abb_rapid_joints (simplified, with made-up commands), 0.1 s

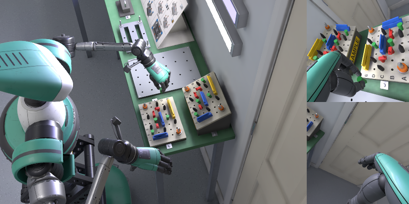R joints 101 84 -71 144 -100 87 -120, 350 -225 341, 0 0 -100, 100 0 0, 96, tips 15 -12 123, 21 106 124, 4 106 125, -13 107 122, -28 104 102. L joints 5 49 -7 108 69 -62 -34, 449 264 70, 8 -2 -100, -66 75 -6, 2, tips 15 -35 125, 16 -61 126, 7 -44 67, -10 -41 60, -22 -40 55. Torso joints 334. Base. Camera 336 -831 1652, 4 55 -84, 99 -14 -4
T_ROB_R: MoveAbsJ [101.1,83.7,-71.3,144.0,-99.7,86.8,-120.0], v10, fine, tool0;
T_ROB_R: g_MoveTo 96.0;
T_ROB_R: Set_thumb [14.9,-12.0,123.1];
T_ROB_R: Set_index [21.1,105.7,124.2];
T_ROB_R: Set_middle [3.9,106.2,125.3];
T_ROB_R: Set_ring [-12.5,106.7,121.6];
T_ROB_R: Set_little [-28.1,104.4,102.2];
T_ROB_L: MoveAbsJ [4.7,49.1,-7.4,108.4,69.0,-62.4,-34.1], v10, fine, tool0;
T_ROB_L: g_MoveTo 2.1;
T_ROB_L: Set_thumb [15.4,-35.4,124.7];
T_ROB_L: Set_index [15.7,-60.9,126.0];
T_ROB_L: Set_middle [6.8,-44.0,67.5];
T_ROB_L: Set_ring [-9.8,-41.1,60.4];
T_ROB_L: Set_little [-21.6,-40.3,54.8];
Set_torso [333.7];
Set_base [0.0,0.0,0.0];

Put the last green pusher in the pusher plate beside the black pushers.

T_ROB_R: MoveAbsJ [101.1,83.7,-71.3,144.0,-99.6,86.8,-119.9], v10, fine, tool0;
T_ROB_R: Set_thumb [14.9,-11.9,123.1];
T_ROB_L: MoveAbsJ [9.1,45.5,-13.6,108.0,64.3,-64.0,-29.0], v300, fine, tool0;
T_ROB_L: g_MoveTo 0.0;
T_ROB_L: Set_thumb [15.8,-41.1,122.8];
T_ROB_L: Set_index [16.4,-55.2,124.2];
T_ROB_L: Set_middle [6.7,-43.9,66.9];
T_ROB_L: Set_ring [-9.9,-40.8,59.6];
T_ROB_L: Set_little [-20.6,-40.1,54.7];
Set_base [0.0,-0.1,0.0];
